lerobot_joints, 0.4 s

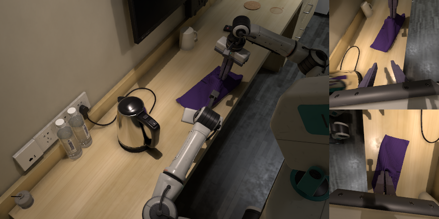R joints 107 65 -82 86 -88 105 -60, 496 -427 865, 18 -1 -98, 97 -14 17, 3. L joints 97 6 -79 94 -106 70 19, 481 -169 853, 39 -50 -77, -91 -36 -22, 51. Torso joints 126. Camera 151 481 1739, 39 -53 -75, -84 -54 -5
{"right_j1.pos": 106.7, "right_j2.pos": 65.1, "right_j3.pos": -81.6, "right_j4.pos": 86.4, "right_j5.pos": -88.5, "right_j6.pos": 104.7, "right_j7.pos": -60.1, "right_grip.pos": 3, "left_j1.pos": 97.0, "left_j2.pos": 6.2, "left_j3.pos": -79.0, "left_j4.pos": 94.1, "left_j5.pos": -106.2, "left_j6.pos": 69.6, "left_j7.pos": 18.8, "left_grip.pos": 40, "t1.pos": 126.1}

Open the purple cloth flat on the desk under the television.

{"right_j1.pos": 107.8, "right_j2.pos": 69.4, "right_j3.pos": -79.9, "right_j4.pos": 92.8, "right_j5.pos": -87.1, "right_j6.pos": 105.7, "right_j7.pos": -59.1, "right_grip.pos": 0, "left_j1.pos": 95.0, "left_j2.pos": 4.6, "left_j3.pos": -79.9, "left_j4.pos": 91.9, "left_j5.pos": -110.1, "left_j6.pos": 66.6, "left_j7.pos": 23.1, "left_grip.pos": 40, "t1.pos": 126.1}
